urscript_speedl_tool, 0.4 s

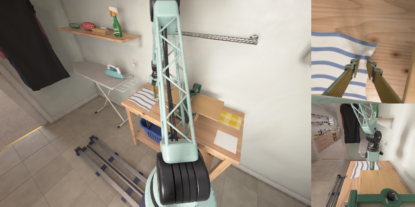R 12 723 908, 0 100 0, 82 0 -58, 30. Camera 749, 0 67 75, 100 0 0

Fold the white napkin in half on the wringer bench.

speedl(in_tool([-0.001, -0.001, 0.000, -0.01, 0.00, 0.00]), a=5)
rq_move(239)
